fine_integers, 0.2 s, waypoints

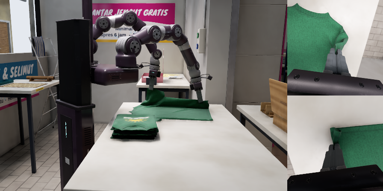R 591 -269 61, 17 -18 -97, -72 -69 0, 2. L 394 -18 130, -9 11 -99, 76 66 1, 4. Base. Camera -821 -1267 400, 67 72 -18, 74 -68 1
59076,-26878,6094,27806,-11908,3404,242,39420,-1841,13001,-12508,-27439,-984,449,0,0,0

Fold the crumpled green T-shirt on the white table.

58516,-27294,6065,27846,-11930,3253,0,37953,-3070,12804,-12181,-27382,-1047,642,-2,0,-3
